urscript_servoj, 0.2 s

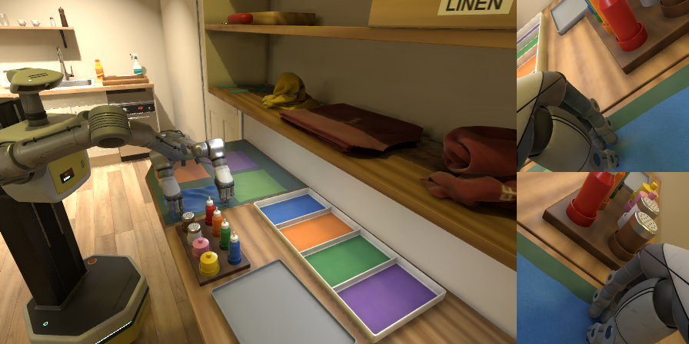R joints 112 27 -113 96 -90 82 -35, 557 -57 16, 0 0 -100, 51 -86 0, 7, tips 16 38 135, 26 61 135, 7 62 135, -11 44 71. L joints 63 34 -49 88 70 -67 -1, 729 41 16, 0 0 -100, -52 86 0, 5, tips 17 -41 134, 25 -61 135, 7 -62 135, -11 -43 72. Torso joints 578. Base. Camera 902 -1002 699, -2 89 -46, 100 3 2
servoj([1.9504, 0.4771, -1.9700, 1.6721, -1.5762, 1.4383, -0.6143]) # right
rq_move(238) # right
set_thumb([0.016, 0.038, 0.135]) # right
set_index([0.026, 0.061, 0.135]) # right
set_middle([0.007, 0.062, 0.135]) # right
set_ring([-0.011, 0.044, 0.071]) # right
servoj([1.0925, 0.5913, -0.8546, 1.5422, 1.2215, -1.1665, -0.0234]) # left
rq_move(244) # left
set_thumb([0.017, -0.041, 0.134]) # left
set_index([0.025, -0.061, 0.135]) # left
set_middle([0.007, -0.062, 0.135]) # left
set_ring([-0.011, -0.043, 0.072]) # left
set_torso([0.578])
set_base([0.000, 0.000, 0.0000])

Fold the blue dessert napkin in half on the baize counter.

servoj([1.9463, 0.4857, -1.9763, 1.6723, -1.5832, 1.4347, -0.6207]) # right
rq_move(241) # right
set_thumb([0.017, 0.040, 0.135]) # right
set_index([0.026, 0.061, 0.136]) # right
servoj([1.0982, 0.5778, -0.8586, 1.5262, 1.2157, -1.1602, -0.0252]) # left
rq_move(245) # left
set_thumb([0.018, -0.042, 0.134]) # left
set_index([0.025, -0.063, 0.135]) # left
set_base([0.000, 0.000, -0.0001])
